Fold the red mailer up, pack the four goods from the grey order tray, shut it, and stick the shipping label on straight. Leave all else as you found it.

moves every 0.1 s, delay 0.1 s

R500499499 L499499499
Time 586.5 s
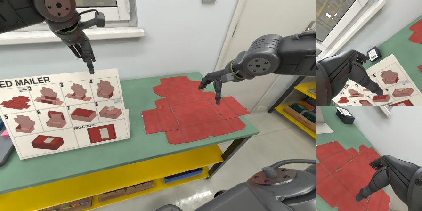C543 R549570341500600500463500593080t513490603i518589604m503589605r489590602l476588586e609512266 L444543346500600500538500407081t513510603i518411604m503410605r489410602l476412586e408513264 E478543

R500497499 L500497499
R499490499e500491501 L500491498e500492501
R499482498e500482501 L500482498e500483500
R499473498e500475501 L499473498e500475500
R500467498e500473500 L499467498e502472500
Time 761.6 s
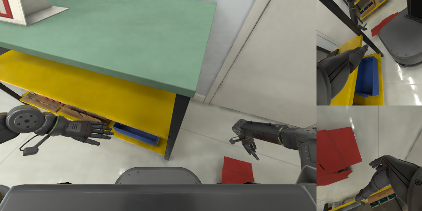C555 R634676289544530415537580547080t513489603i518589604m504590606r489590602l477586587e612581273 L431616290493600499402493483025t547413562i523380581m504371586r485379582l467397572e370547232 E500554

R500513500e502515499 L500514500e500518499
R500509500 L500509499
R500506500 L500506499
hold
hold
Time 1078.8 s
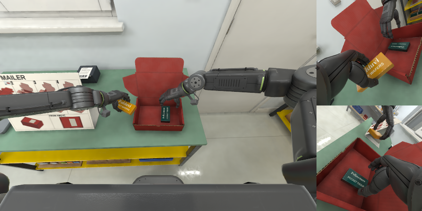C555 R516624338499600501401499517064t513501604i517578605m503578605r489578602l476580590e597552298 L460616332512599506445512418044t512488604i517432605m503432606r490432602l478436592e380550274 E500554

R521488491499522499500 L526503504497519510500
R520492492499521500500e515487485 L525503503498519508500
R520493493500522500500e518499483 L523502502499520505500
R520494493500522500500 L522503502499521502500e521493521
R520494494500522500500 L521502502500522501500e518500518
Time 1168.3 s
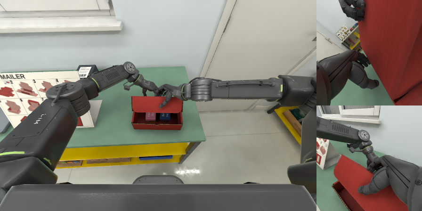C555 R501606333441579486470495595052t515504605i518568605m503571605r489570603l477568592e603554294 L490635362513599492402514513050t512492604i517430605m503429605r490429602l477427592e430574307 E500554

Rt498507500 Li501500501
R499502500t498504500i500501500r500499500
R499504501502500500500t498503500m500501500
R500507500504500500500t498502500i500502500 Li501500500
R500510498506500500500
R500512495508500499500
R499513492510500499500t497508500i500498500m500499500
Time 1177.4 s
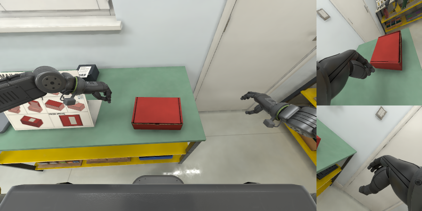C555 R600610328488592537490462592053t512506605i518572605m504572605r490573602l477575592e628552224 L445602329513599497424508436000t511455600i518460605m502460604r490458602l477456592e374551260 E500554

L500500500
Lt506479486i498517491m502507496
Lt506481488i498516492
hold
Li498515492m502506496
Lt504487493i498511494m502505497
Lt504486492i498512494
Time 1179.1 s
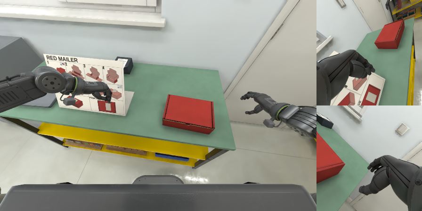C555 R600610328488592537490462592053t512506605i518572605m504572605r490573602l477575592e629552224 L445602329513599497424508436000t512453600i518460605m504459605r490458602l477456592e374551260 E500554

B495522536
B497511518
B501505510
B508508517
B514515532
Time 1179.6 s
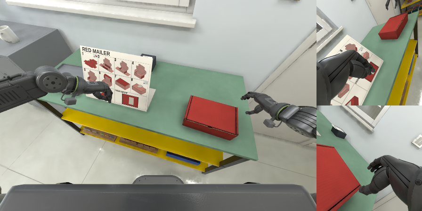C555 R601610328488592537490462592053t512506605i518572605m504572605r490573602l477575592e629552225 L446602329513599497424509436000t512453600i518460605m504459605r490458602l477456592e374551261 E500554

B519523546
L493502501 B524529558
B527533566
B528535570
B528534570
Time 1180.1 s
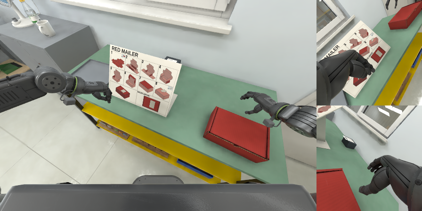C555 R600610328488592537490462592053t512506605i518572605m504572605r490573602l477575592e628552224 L445602329513599497424508436000t512453600i518460605m504459605r490458602l477456592e374551260 E500554

B527532566
B524529559
B519524548
B514517534
B508509519
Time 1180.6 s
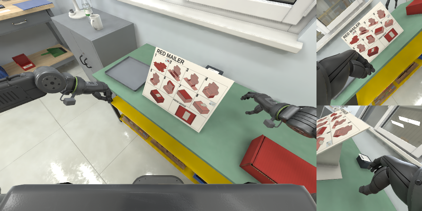C555 R600610328489592536490462592053t512506605i518572605m504572605r490573602l477575592e629552223 L445602329513599497424508436000t512453600i518460605m504459605r490458602l477456592e374551259 E500554

hold
hold
hold
hold
hold
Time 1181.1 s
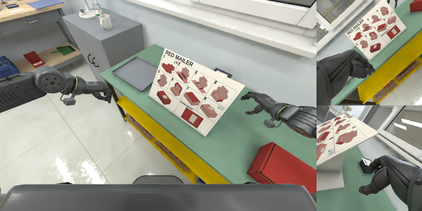C555 R600610328488592537490462592053t512506605i518572605m504572605r490573602l477575592e627552224 L445602329513599497424508436000t512453600i518460605m504459605r490458602l477456592e373551261 E500554

hold
hold
hold
Ri500501500l500501500
Rt500496500i500505500m500503500r500494499
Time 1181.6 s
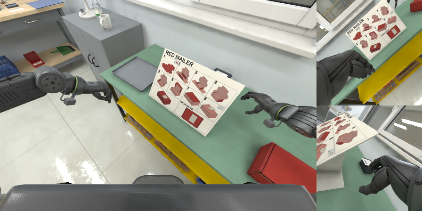C555 R600610328488592537490462592053t512506605i518572605m504572605r490573602l477575592e628552224 L445602329513599497424508436000t512453600i518460605m504459605r490458602l477456592e374551260 E500554

Rt500490500i501511500m501509500r500477491l502484501
Rt500486499i502512500m501514500r501463472l505463489
Rt500487499i502512499m502514500r502469458l506459469
Rr502484463l503475459
Rr501497480
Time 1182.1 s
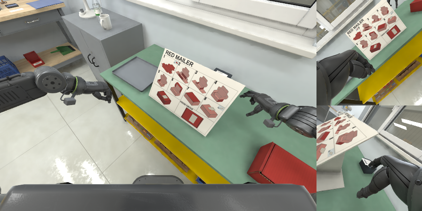C555 R600610328488592537490462592079t512493604i520586605m505585606r491537576l481539582e628552224 L445602329513599497424508436000t512453600i518460605m504459605r490458602l477456592e374551260 E500554

hold
Rr500500498l500501496
R500500501r500500499l501500498
R501500507501497499500
R503502519504494499500
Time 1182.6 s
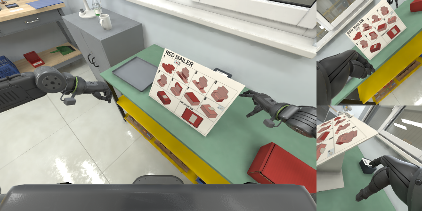C555 R600610329488592537490462592080t512490603i520589604m506589605r492534556l482533551e628552224 L445602329513599497424508436000t512453600i518460605m504459605r490458602l477456592e374551260 E500554

R504504534507489498500
R503507550511486499500
R499509562516484500500
R495513568521485503500
R493517566525489506500e486541562
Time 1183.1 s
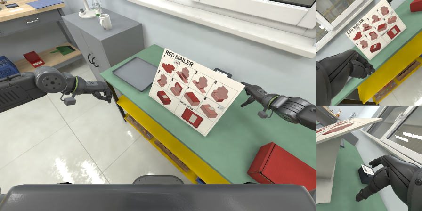C555 R600614347482587546474450583080t512490603i520589604m506589605r492534555l482532550e629553240 L445602329513599497424508436000t512453600i518460605m504459605r490458602l477456592e374551260 E500554

R496523558528495508500
R501530543527502509500e476562538
R507532527524507509500
R510531513519509507500
R510524505513508504500
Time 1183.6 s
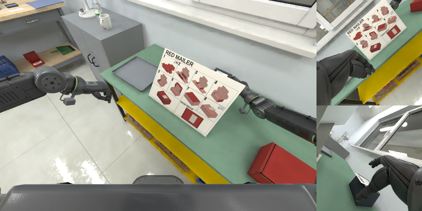C555 R600623368471562573478422558080t512490603i520589604m506589605r492534555l482532550e621573261 L445602329513599497424508436000t512453600i518460605m504459605r490458602l477456592e373551260 E500554

R506514501508506502500
hold
hold
hold
R499500502t500505501i500499501m500499500
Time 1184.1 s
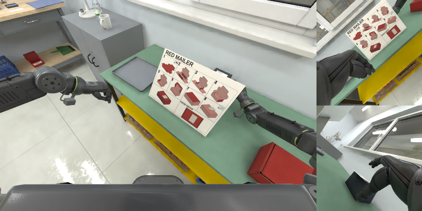C555 R602628370474554580484416552080t512490603i520589604m506589605r492534555l482532550e617581263 L445602329513599497424508436000t512453600i518460605m504459605r490458602l477456592e374551260 E500554

R498501506t500511501i500493501m500493500
R497503511t500515501i500488501m500489500
R496505515t500513500i500487500m500489500
R495506517t500512500i500489500m500488500
R495506517t500513500i500489500m500488500
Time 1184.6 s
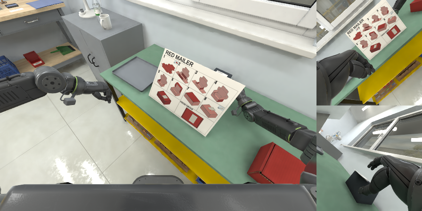C555 R601630374474554580484416552059t512505604i520576605m506578605r492534555l482532550e615583266 L445602329513599497424508436000t512453600i518460605m504459605r490458602l477456592e374551260 E500554

R495505517t500508500i500488500m500488500
R496504517t500506500i500489500m500488500
R495502517t500504500i500495500m500495500
R494501517i500497500m500495500
R494499518t501508498i500495499m500496498r500500499l500500499
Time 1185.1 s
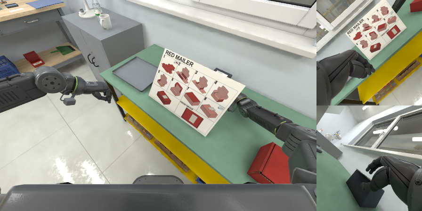C555 R599632381474554580483416552033t512517605i520562605m506563606r492534555l482532550e609587274 L445602329513599497424508436000t512453600i518460605m504459605r490458602l477456592e374551260 E500554

R494499518t500501500i500499500m500498500r500501500l500501500
R495499515r500500501
R496499511r500500501
R497499506
hold
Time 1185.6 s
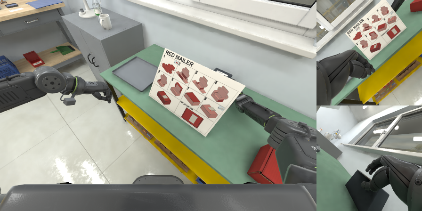C555 R597632388474554580483416552029t512518605i520560605m506561605r492534556l482533550e602588281 L445602329513599497424508436000t512453600i518460605m504459605r490458602l477456592e374551260 E500554

Rl500499500
hold
R500499499
hold
Rt500505500i500495500m500494500
hold
Rt500505500i500495500m500494500
Rt500505500i500494500m500494500
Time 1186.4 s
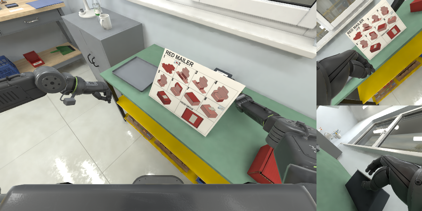C555 R597632389474554580484416552023t513521605i520557605m506556606r492534556l482532550e601588282 L445602329513599497424508436000t512453600i518460605m504459605r490458602l477456592e374551260 E500554

Rt500504500i500495500m500494500
Rt500505500i500494500m500494500
Rt500505500i500494500m500494500
Rt500505500i500494500m500498500
Rt500505500i500494500m500499499
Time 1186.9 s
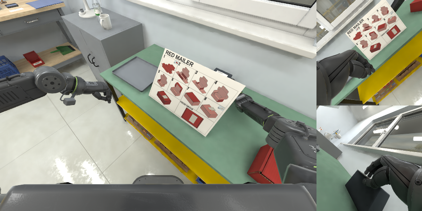C555 R597632389474554580484416552009t513528605i520549606m506549606r492534556l482532550e601588282 L445602329513599497424508436000t512453600i518460605m504459605r490458602l477456592e374551260 E500554

Rt500505500i500499500
Rt500506500
Ri499498499
Rt501507497i499492498m499495498r500500499l500500499
Rt501512494i498489496m499492496r500500497l501500498
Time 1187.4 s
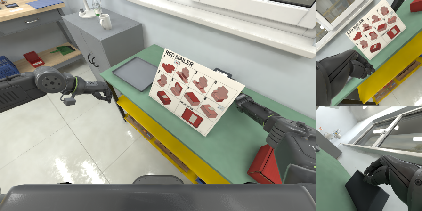C555 R597632389474554580484416552002t513534605i520548606m506550606r492534556l482532550e601588282 L445602329513599497424508436000t512453600i518460605m504459605r490458602l477456592e374551260 E500554

Rt502515492i497487495m499489495
Rt502513494l501501498
Ri497490496r500500498l501500498
R500500499r500500498
R501498499m499491496r500500498l500500498
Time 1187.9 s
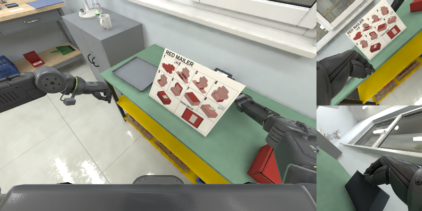C555 R597631389474554580484416551000t512537603i520544606m506548605r492534553l483533548e601588282 L445602329513599497424508436000t512453600i518460605m504459605r490458602l477456592e374551260 E500554

R501496500r500500498l500500498
R501494500
R502492501r500500498l500500498
R502491501
R502490501
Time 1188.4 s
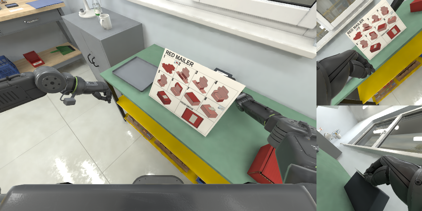C555 R597630389474554580483416552000t513537603i519543605m505547605r492534550l482533545e602587282 L445602329513599497424508436000t512453600i518460605m504459605r490458602l477456592e374551260 E500554

R501490500t502513494i499492497r500501498l500501499
R501491500
R501494500
R501496500
Rt501513494r499501499l500501499
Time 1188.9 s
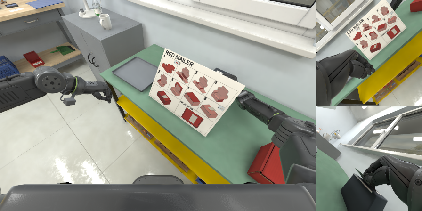C555 R597627390474554580483416552000t513537603i521543605m505547605r492534548l482534543e604586281 L445602329513599497424508436000t512453600i518460605m504459605r490458602l477456592e374551260 E500554

hold
hold
hold
R500496497
R500491495500499500500
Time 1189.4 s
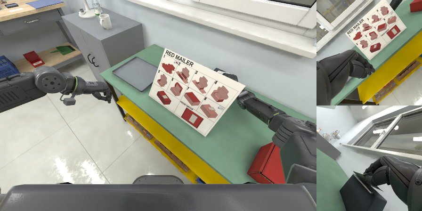C555 R597626390474554580484416552000t512537603i521543605m505546605r491535547l482535543e604586281 L445602329513599497424508436000t512453600i518460605m504459605r490458602l477456592e374551260 E500554

R500485493
R499481490500498500500
R498480488500498500500
R498480486500497500500
R497482484500496500500
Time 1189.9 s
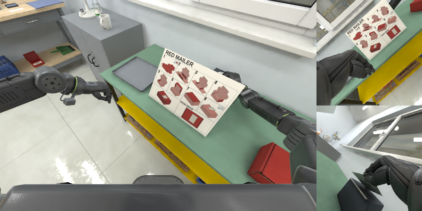C555 R597621387473555579483416552000t512537603i521543605m505546605r491535547l482535543e610582276 L445602329513599497424508436000t512453600i518460605m504459605r490458602l477456592e374551260 E500554

R496484481500495500500
R495486479500495500500
R494486479500495500500
R494486479500494500500
R495487480500494500500t502512495i497492496r500501500
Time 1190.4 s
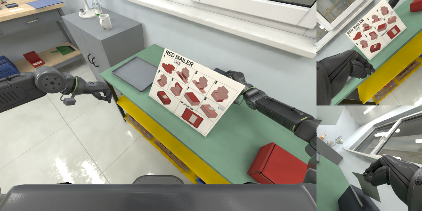C555 R595614380469555577479416551000t512537603i521543605m505546605r491535547l482535543e616577269 L445602329513599497424508436000t512453600i518460605m504459605r490458602l477456592e374551260 E500554

R496489483501495500500
R496491487501496500500
R498494492
hold
hold
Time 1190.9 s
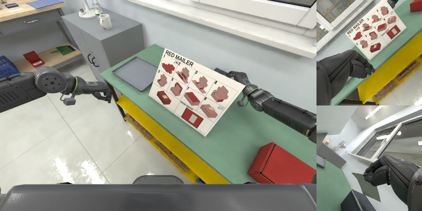C555 R593610374464555576476416549000t512537603i520543605m505546605r491536547l482535543e620573264 L445602329513599497424508436000t512453600i518460605m504459605r490458602l477456592e374551260 E500554

hold
hold
B498497493
B494492481
R501499498500500501500 B489486468
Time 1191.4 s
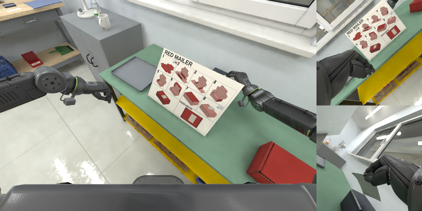C555 R594610373464555575476416549000t512537603i520543605m505546605r491536547l482535543e620573265 L446602329514599497424508436000t512453600i518460605m504459605r490458602l477456592e374551259 E500554

B485481456
B481477445
B477473436
B475471430
B474469426
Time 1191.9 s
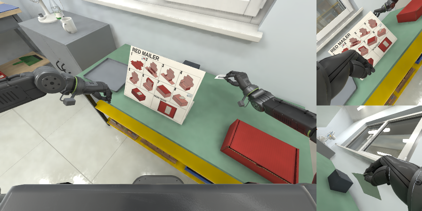C555 R593610373463554575476416549000t512537603i520543605m505546605r491536547l482535543e617573268 L445602328513599497424508436000t512453600i518460605m504459605r490458602l477456592e371551257 E500554

B474469425
B474469426
B475471430
B478474436
B481477445
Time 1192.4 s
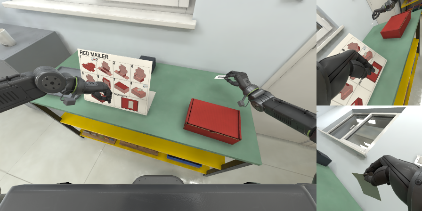C555 R593610373463554575477416549000t512537603i520543605m505546605r491536547l482535543e617573268 L445602329513599497424508436000t512453600i518460605m504459605r490458602l477456592e370551258 E500554

B484481455
B489486467
B494492480
hold
hold
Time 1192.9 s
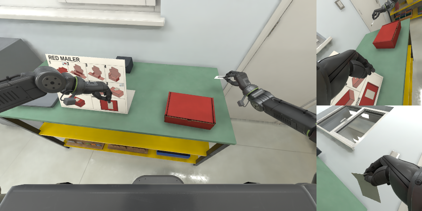C555 R593610374463554575477416549000t512537603i520543605m505546605r491536547l482535543e619573265 L445602329513599497424508436000t512453600i518460605m504459605r490458602l477456592e372551260 E500554

R498499499
hold
hold
hold
hold
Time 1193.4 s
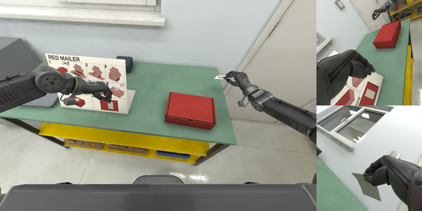C555 R593610373463554575477416549000t512537603i520543605m505546605r491536547l482535543e620573264 L445602329513599497424508436000t512453600i518460605m504459605r490458602l477456592e373551260 E500554

Rt502511495i497491496m499492495
hold
hold
hold
R497499496500499500500 L505500500
